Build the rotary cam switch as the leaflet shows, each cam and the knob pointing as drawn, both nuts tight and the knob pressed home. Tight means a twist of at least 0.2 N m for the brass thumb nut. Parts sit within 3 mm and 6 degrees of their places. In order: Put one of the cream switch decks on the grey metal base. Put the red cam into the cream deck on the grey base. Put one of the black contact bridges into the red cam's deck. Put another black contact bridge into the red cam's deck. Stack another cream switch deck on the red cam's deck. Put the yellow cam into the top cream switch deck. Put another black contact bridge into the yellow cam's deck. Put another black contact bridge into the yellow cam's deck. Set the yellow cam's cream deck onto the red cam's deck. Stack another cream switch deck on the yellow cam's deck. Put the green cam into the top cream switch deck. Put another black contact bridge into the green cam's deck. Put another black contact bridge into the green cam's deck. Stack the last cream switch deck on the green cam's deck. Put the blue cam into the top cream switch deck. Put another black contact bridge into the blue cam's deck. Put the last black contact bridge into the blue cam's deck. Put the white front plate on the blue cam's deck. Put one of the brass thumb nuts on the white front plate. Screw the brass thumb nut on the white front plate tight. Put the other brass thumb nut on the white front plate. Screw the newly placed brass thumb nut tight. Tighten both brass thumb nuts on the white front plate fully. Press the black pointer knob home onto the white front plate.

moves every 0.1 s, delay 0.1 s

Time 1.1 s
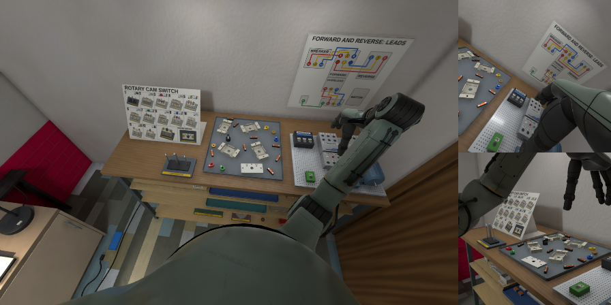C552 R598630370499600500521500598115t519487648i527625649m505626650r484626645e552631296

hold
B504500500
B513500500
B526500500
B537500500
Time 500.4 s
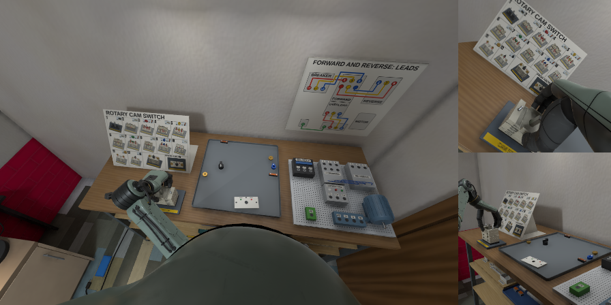C552 R420685343499600500512501599056t519518648i527593650m505593650r484587645e480662260

R500499500t500497500i500503500m500503500r500505500
R500498500t500495500i500505500m500505500r500511500
Rt500494500i500506500m500506500r500512500
Rm500505500
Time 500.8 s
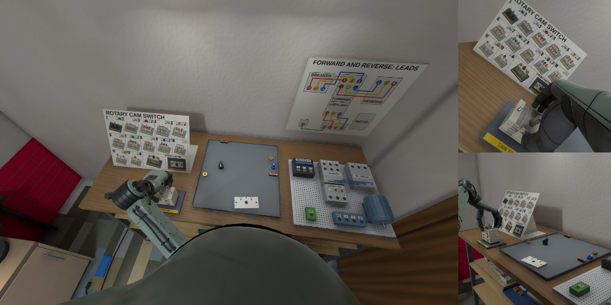C552 R420685343499600500512501599063t519515648i527597650m505597650r484593646e480662260

hold
hold
hold
R503495500
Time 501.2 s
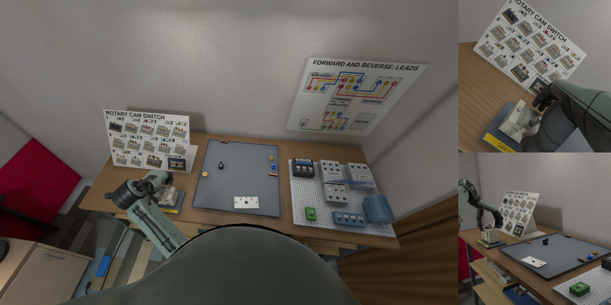C552 R420685343499600500512501599071t519511648i527601650m505602650r484602645e480662260

R506490499
R510487499
R516486498
R526490497
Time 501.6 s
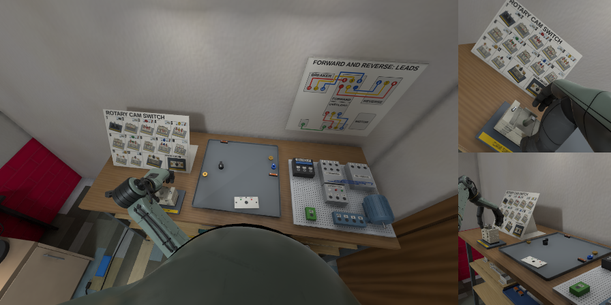C552 R425679342498600500512501599071t519511648i527601650m505602650r484602645e481662259

R535495496
R544497495
R549498496t500501500i500499500m500499500r500499500
R549501502500499499500
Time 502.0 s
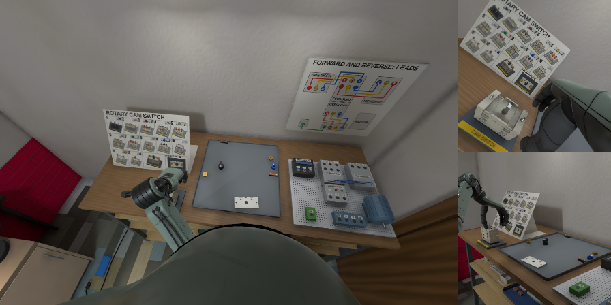C552 R440678340498600500512501599071t519511648i527601650m505602650r484602645e488663255

R547503508500499499500t500503500i500497500m500498500r500498500
R546506515i500498501m500499500r500497500
R546508521500499499500t501507500i500496500m500498499r500495500
R545508523t500503500m500497500r500498500
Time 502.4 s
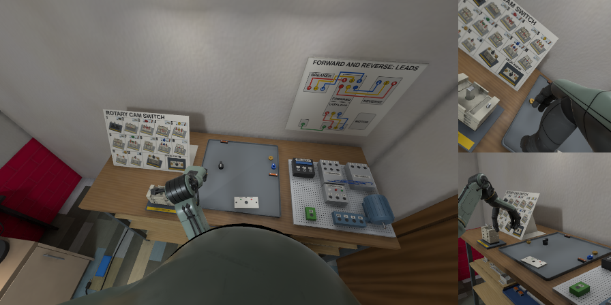C552 R461679345498600499510501599067t519514648i527599650m505600650r484599645e495664248

R545507522501499500500t500504500i500495500m500495500r500496500
R545507522r500497500
R545507523501499499500t500504500i500495500m500495500r500495500
R546508523t500501500i500499500m500499500
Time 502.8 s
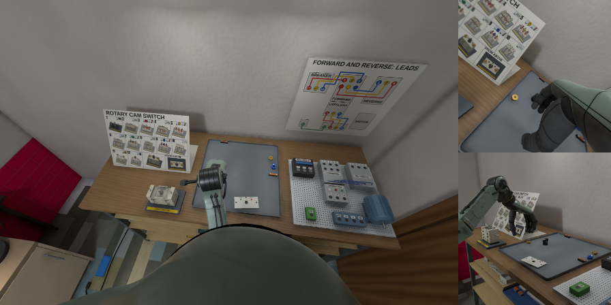C552 R481683355498600499508501600058t519518648i527594650m505595650r484595645e496664248

R546509523501499499500t500505500i500497500m500499500r500495500
R546509522t500500501i500499500m500499500r500499500
R546508522500499499500t500503500i500495500m500495500r500496500
R547508523500499499500t500504500i500495500r500496500
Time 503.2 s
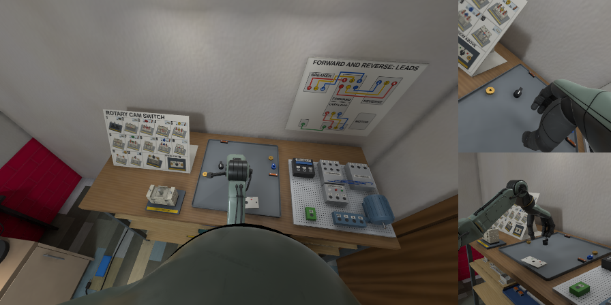C552 R502687365498600499506501600052t520521649i527591650m505593650r484591646e498664254

R546507523501499499500t500505500i500495500m500495500r500495500
R545507522501499499500t500504500i500496500m500495500r500496500
R544507521t500504500i500496500m500495500r500496500
R540507519501499500500t500504500m500495500
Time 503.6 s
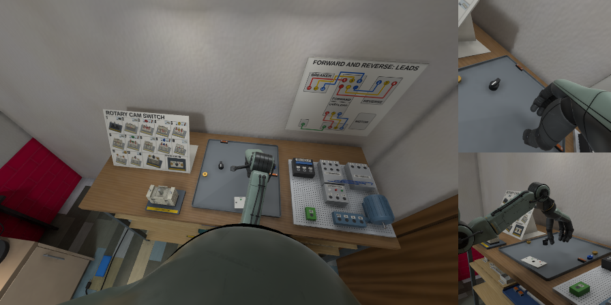C552 R525690376498600499504501600040t520526649i527584650m505586650r484585646e505661267

R535506517t500502500m500499500r500498500
R528506514500499499500t500507498i500496499m500498499
R523506511t500502500i500499500m500498500
R520506509t500503500i500498500m500499500
